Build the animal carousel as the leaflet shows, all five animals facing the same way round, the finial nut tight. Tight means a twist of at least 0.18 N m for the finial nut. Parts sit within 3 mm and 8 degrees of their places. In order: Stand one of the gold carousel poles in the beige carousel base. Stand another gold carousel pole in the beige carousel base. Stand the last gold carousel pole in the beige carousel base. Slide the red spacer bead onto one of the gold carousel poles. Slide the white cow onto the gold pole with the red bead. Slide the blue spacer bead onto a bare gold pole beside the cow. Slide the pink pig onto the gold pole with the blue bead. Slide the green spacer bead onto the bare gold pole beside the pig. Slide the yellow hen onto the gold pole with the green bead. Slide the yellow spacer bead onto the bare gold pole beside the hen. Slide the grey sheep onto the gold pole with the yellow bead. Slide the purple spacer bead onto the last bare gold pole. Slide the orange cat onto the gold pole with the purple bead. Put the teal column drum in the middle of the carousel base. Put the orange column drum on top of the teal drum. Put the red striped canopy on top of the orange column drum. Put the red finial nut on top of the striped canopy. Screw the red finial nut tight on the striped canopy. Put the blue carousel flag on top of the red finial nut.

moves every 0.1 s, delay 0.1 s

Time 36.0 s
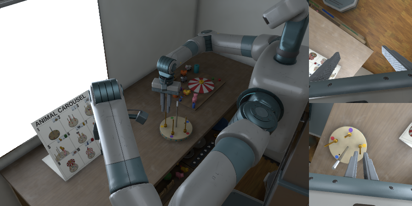C539 R506729520500600500405500530016e563668583 L464670382500600500506500400128e496635310

R510483563
R511495572
R511502574
R510504574500500500505
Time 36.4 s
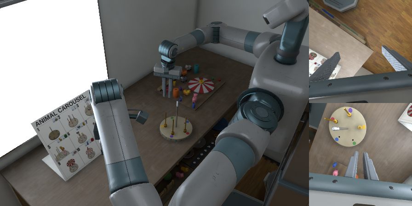C539 R510726544500600500405500530016e579663594 L464670382500600500506500400128e496635310

R509505573
R510504574
R510504574
R510504575
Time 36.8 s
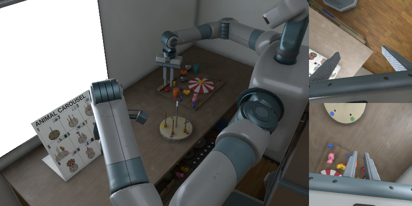C539 R512727571500600499405501530021e593661599 L464670382500600500506500400128e497635310

R509504574
R510504574501501500505
R509504572
R510505571
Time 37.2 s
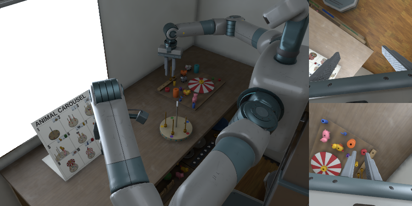C539 R515729597501600499405501530026e600659602 L464670382500600500506500400128e497635310

R509505565501500501500
R508504557
R505502544
R504501531502500500503
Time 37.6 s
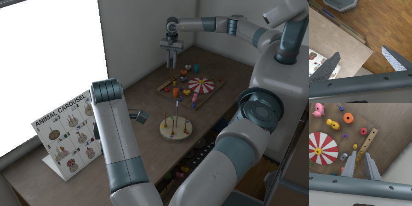C539 R518731619500600499405501530026e601659602 L464670382500600500506500400128e497635310

R502500518
R502500508501500500495
R501499502
hold
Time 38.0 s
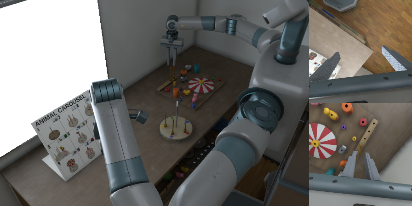C539 R518731623500600500405500530024e601658602 L464670382500600500506500400128e497635310

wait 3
R500507498
R500516497
R501525498
R501528499
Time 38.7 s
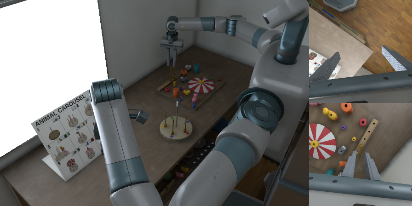C539 R518735623500600500405500530024e600661601 L464670382500600500506500400128e497635310

R501525499
R501519499
R501510499
R501503500500500501476
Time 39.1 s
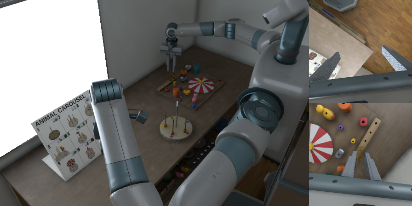C539 R518744623501600500405501530024e599664600 L464670382500600500506500400128e496635310

hold
hold
hold
R501498499
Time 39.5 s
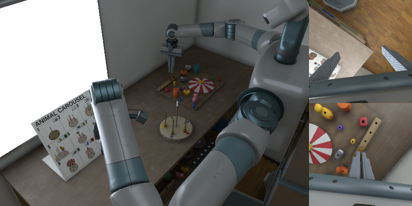C539 R518744623500600500405500530004e600664601 L464670382500600500506500400128e497635310

R501490499
R501481496e500490502
R499475486500501500500e500487503
R496476470500502500500
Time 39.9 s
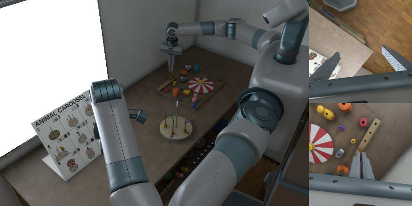C539 R518739621500600500405500531004e601661601 L464670382500600500506500400128e497635310

R493483451500503499500
R491490435500505499500
R490496425499505500500
R491498421499506500500
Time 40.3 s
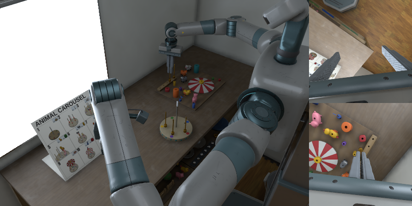C539 R515735601500600501407500536004e600661601 L464670382500600500506500400128e496635310

R494498420499506500500
R499498421499506500500
R507498422499506500500
R513498421499506500500
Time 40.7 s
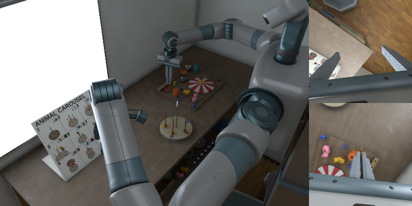C539 R514734572500600501409499543004e595664599 L464670382500600500506500400128e496635310

R520498422499506500500
R526499422499505499500
R530500425499505499500
R531501428499505499500e479514489
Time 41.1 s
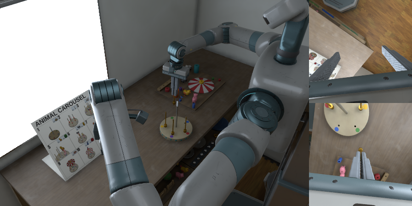C539 R522734544500600501413499549004e589668596 L464670382500600500506500400128e496635310

R530502437499505500500e479513488
R526505448499505500500
R519511466
R511514482
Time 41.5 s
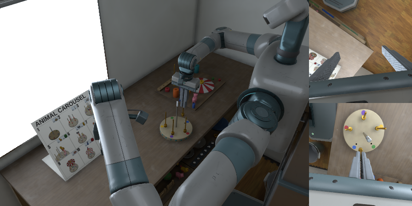C539 R531736525500600501416499554004e582673592 L464670382500600500506500400128e496635310

R505511494
hold
hold
hold
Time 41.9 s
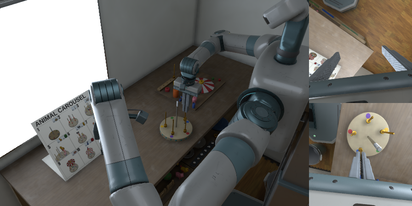C539 R532739523500600500416500554004e582676591 L464670382500600500506500400128e496635310

hold
R502501501
R502503501
R502505501
R501506501
R501506501
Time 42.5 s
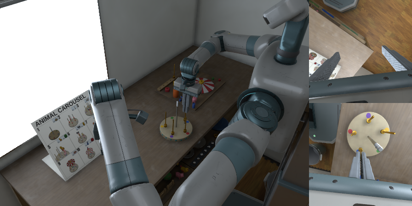C539 R532740523500600500416500554004e583676591 L464670382500600500506500400128e496635310

R501505500
R501505500
R502505500
R502505500
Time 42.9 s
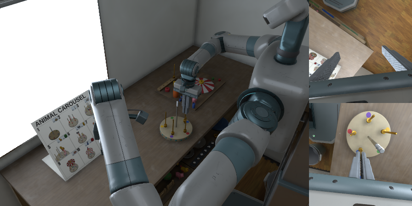C539 R532742523500600500416500554004e583678591 L464670382500600500506500400128e496635310

R501505500
R501505500
R501505500
hold
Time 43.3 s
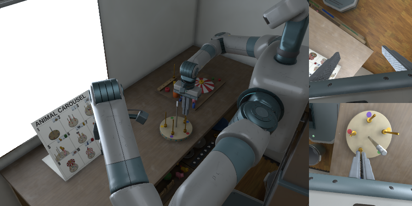C539 R532744523500600500416500554004e584679591 L464670382500600500506500400128e496635310

R501502500
hold
R501499500
hold
hold
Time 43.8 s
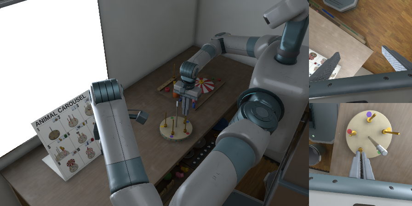C539 R532744523500600500416500554004e584679591 L464671382500600500506500400128e496635310

hold
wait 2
R501500500500500500514
R501499500500500500512
hold
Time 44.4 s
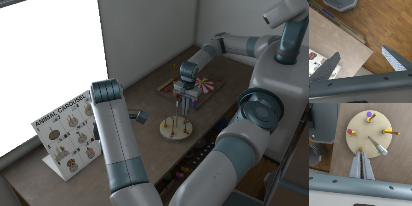C539 R532744523500600500416500554018e584679591 L464670382500600500506500400128e496635310

hold
hold
R503493504
R506483509
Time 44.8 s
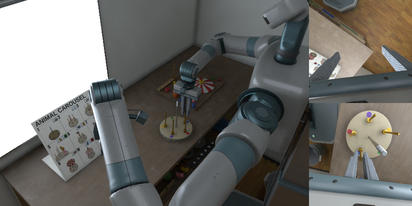C539 R532744524500600500416500554016e584678591 L464670382500600500506500400128e496635310

R514479524
R524483541
R525488558
R519490569
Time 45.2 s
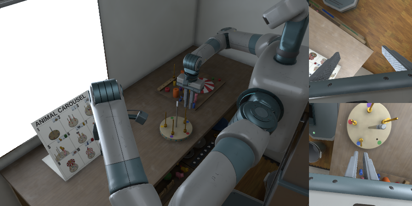C539 R539738536500600500416500554016e597672598 L464670382500600500506500400128e496635310

R506489574
R495490575500500500504
R488490575
R486489577
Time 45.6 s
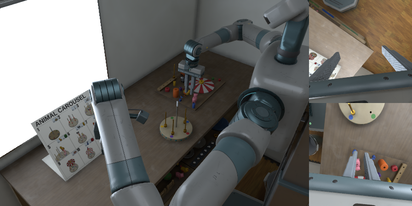C539 R538734563500600500416500554020e613664603 L464670382500600500506500400128e496635310

R486489578e511483504
R485490578
R485491579
R485491579501500500503
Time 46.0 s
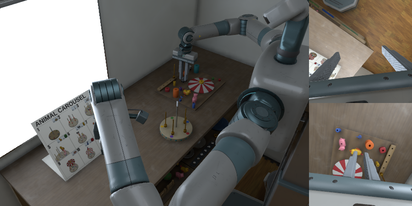C539 R532731591500600499416501554020e616658604 L464670382500600500506500400128e496635310

R485491578
R486491575
R487494567
R487497558
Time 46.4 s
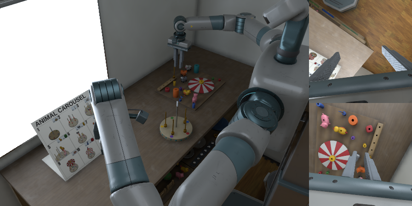C539 R527728619500600499416501554023e610657604 L464670382500600500506500400128e496635310

R490504541
R493510523502500500504
R497511509
hold
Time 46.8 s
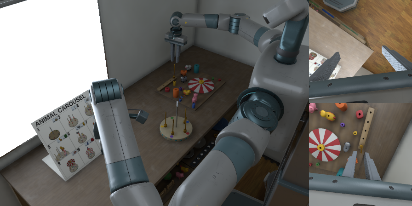C539 R524731630501600499416501554027e604658603 L464670382500600500506500400128e497635310

R501502500501500501497
hold
hold
hold
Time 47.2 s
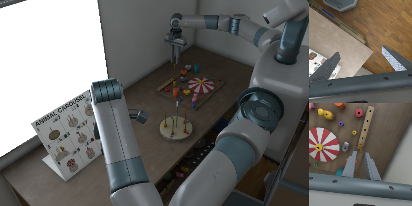C539 R524731630500600500416500554024e605658603 L464670382500600500506500400128e497635310

hold
R500508499
R500517499
R501526499
R502528500
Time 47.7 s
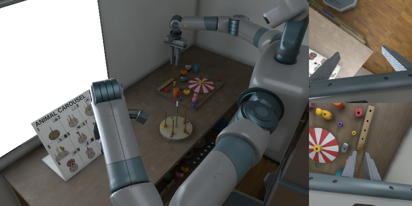C539 R524737630500600500416500554024e604660602 L464670382500600500506500400128e497635310

R501525499
R501520499
R501511499
R502504499500500500476
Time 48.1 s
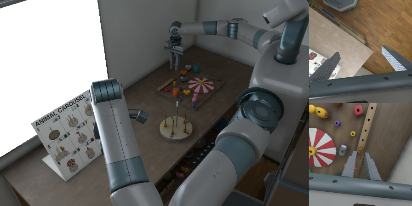C539 R524745630500600500416500554024e603664601 L464670382500600500506500400128e497635310

hold
hold
hold
R501498500
R501490500
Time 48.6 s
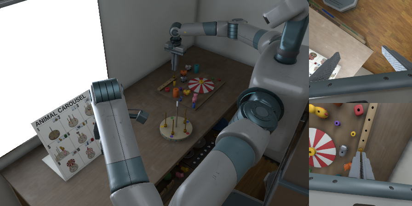C539 R524745630500600500416500554004e604664601 L464670382500600500506500400128e497635310

R500480498
R496475487
R491477473
R483483453
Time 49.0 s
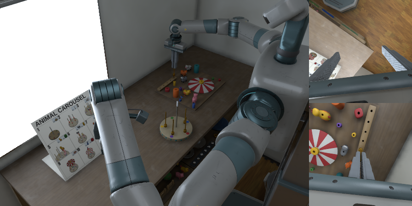C539 R522738626500600500416500554004e604661602 L464670382500600500506500400128e497635310

R477489438
R475495428e480501496
R476497425
R480497423
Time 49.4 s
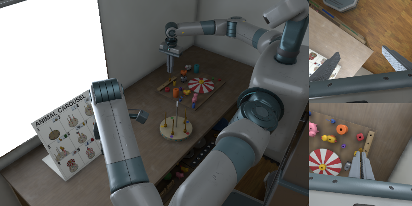C539 R514735602500600501416500554004e599661601 L464670382500600500506500400128e496635310

R484497421
R491497420
R497498421
R503499421
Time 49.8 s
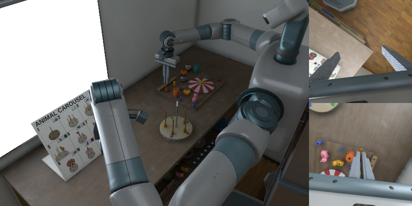C539 R509734573500600501416499554004e591664598 L464670382500600500506500400128e496635310

R509500421
R514499421
R517498423
R517500432
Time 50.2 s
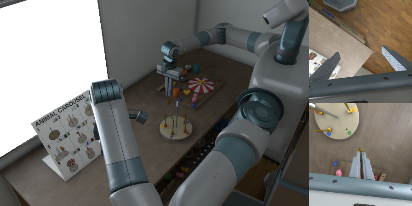C539 R513734545500600501416499554004e583668594 L464670382500600500506500400128e496635310

R515505444
R511511464
R506515482
R502511494
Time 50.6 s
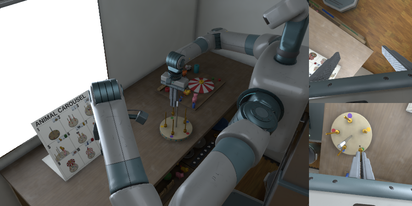C539 R517737530500600500416500554004e577673590 L464670382500600500506500400128e496635310

hold
hold
hold
R502500501
R501502501
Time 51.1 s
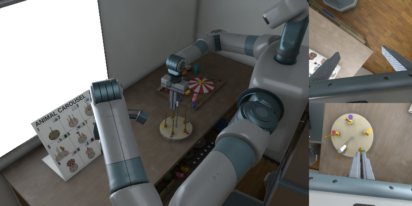C539 R517739529500600500416500554004e577674590 L464670382500600500506500400128e496635310

R501504502
R501505501
R501505501
R501505500
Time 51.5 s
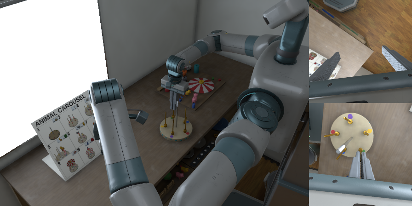C539 R517741529500600500416500554004e577675589 L464670382500600500506500400128e496635310

R500505500
R501505500
R501506500
R501506501
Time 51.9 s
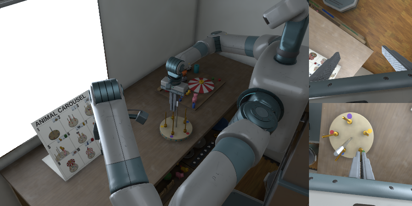C539 R517743529500600500416500554004e577676589 L464670382500600500506500400128e496635310

R501506500
R501505500
R501505500
hold
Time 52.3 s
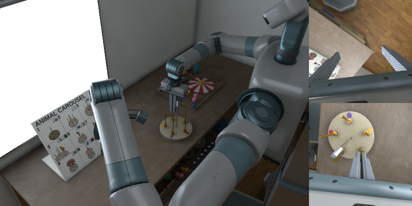C539 R517745529500600500416500554004e578677589 L464670382500600500506500400128e496635310

R501499500
hold
hold
hold
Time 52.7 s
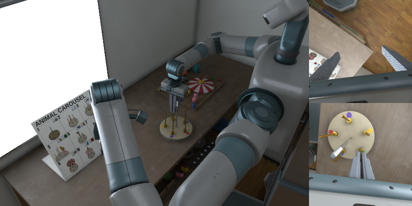C539 R517745530500600500416500554004e578677589 L464670382500600500506500400128e496635310

hold
hold
R501499500500500500514
R501499500500500500512
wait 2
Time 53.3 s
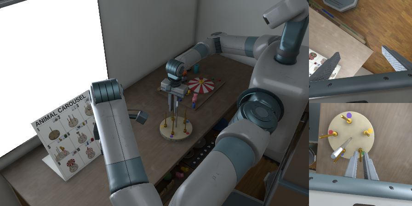C539 R517745529500600500416500554016e578677589 L464670382500600500506500400128e496635310

hold
R501492501
R501481501
R504465504
R509451510499501501500
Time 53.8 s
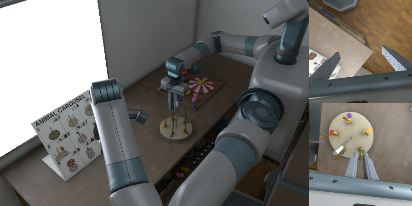C539 R517739530500600500416500554016e577674590 L464670382500600500506500400128e496635310

R520455524498504501500
R533475540496506502500
R544496552495508503500
R549507557495509503500
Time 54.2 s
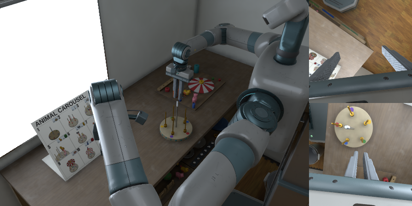C539 R526728542497600496419500559016e594667598 L464671382500600500506500400128e496635310

R551511556496509503500
R551513555496509504505
R551514555496509504500
R551514556496509504500
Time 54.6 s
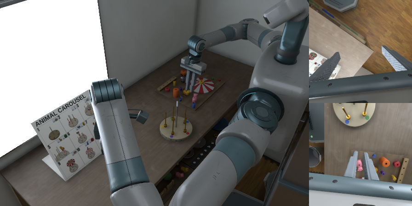C539 R544733562492599491427500568021e627663603 L464670382500600500506500400128e496635310

R550514556496509504500
R550515555496509504504
R550514555496509505500
R549513556496509505503
